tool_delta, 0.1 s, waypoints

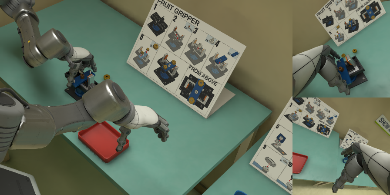R 55 876 723, 0 100 0, 89 0 46, 104, tips 9 -10 133, 25 112 135, 7 113 135, -11 113 131. L -142 1045 1138, 1 100 1, -65 1 -76, 72, tips 9 10 133, 17 -110 135, 7 -47 80, -11 -43 71. Base. Camera 1132, 6 70 71, 100 -9 0

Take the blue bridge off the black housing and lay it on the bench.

R500500500500500500500 L500500500500500500495t501495501i499502501m500500500r500500500 B500500500
